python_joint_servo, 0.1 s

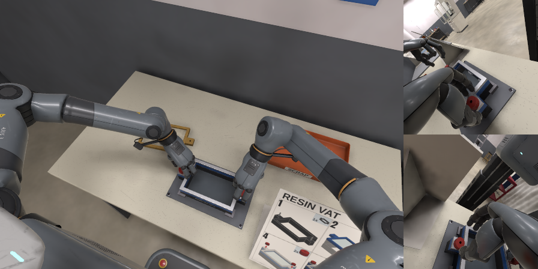R joints 77 62 -95 87 -56 88 47, 440 -178 993, 0 0 -100, -96 27 0, 47, tips 17 15 124, 26 78 125, 6 78 125, -13 40 67. L joints 72 62 -88 115 113 -44 -57, 443 64 941, 0 0 -100, 30 96 0, 46, tips 17 -16 123, 26 -78 125, 6 -78 125, -13 -40 67. Torso joints 747. Base. Camera 156 -163 1699, 50 24 -83, 39 -92 -3
right.servo_j([1.341, 1.080, -1.660, 1.512, -0.973, 1.533, 0.822])
right.gripper.move(0.047)
right.move_thumb(0.017, 0.015, 0.124)
right.move_index(0.026, 0.078, 0.125)
right.move_middle(0.006, 0.078, 0.125)
right.move_ring(-0.013, 0.040, 0.067)
left.servo_j([1.252, 1.083, -1.537, 2.001, 1.966, -0.761, -1.001])
left.gripper.move(0.046)
left.move_thumb(0.017, -0.016, 0.123)
left.move_index(0.026, -0.078, 0.125)
left.move_middle(0.006, -0.078, 0.125)
left.move_ring(-0.013, -0.040, 0.067)
torso.move(0.747)
base.move(0.000, 0.000, 0.000)

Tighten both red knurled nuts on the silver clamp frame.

right.move_index(0.027, 0.078, 0.125)
right.move_middle(0.006, 0.078, 0.124)
right.move_ring(-0.013, 0.040, 0.066)
left.servo_j([1.249, 1.076, -1.531, 1.991, 1.975, -0.775, -1.023])
left.gripper.move(0.029)
left.move_thumb(0.017, -0.025, 0.124)
left.move_index(0.025, -0.067, 0.125)
left.move_middle(0.006, -0.067, 0.125)
left.move_ring(-0.013, -0.040, 0.066)
